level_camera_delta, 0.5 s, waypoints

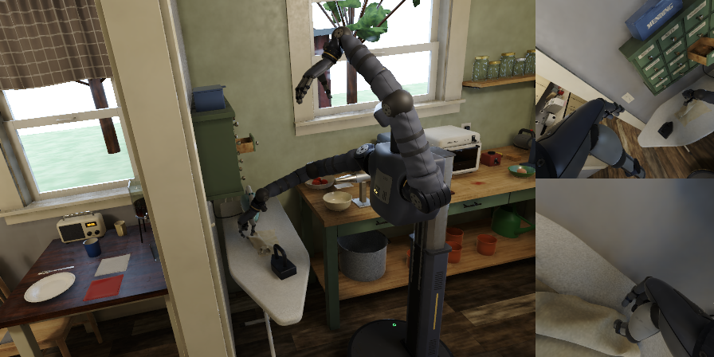R -193 883 1523, 1 100 0, -97 1 -23, 14, tips 15 26 124, 15 67 125, 6 43 74, -10 41 66, -21 39 60. L 152 189 1265, 0 100 0, 98 0 19, 96, tips 15 12 123, 21 -106 124, 4 -106 125, -13 -107 122, -28 -104 102. Camera 1794, -4 36 93, 99 10 0

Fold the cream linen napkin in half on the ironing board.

R496522500500500500494t500505499i500495499m500500500r500500499l500500499 L500500500
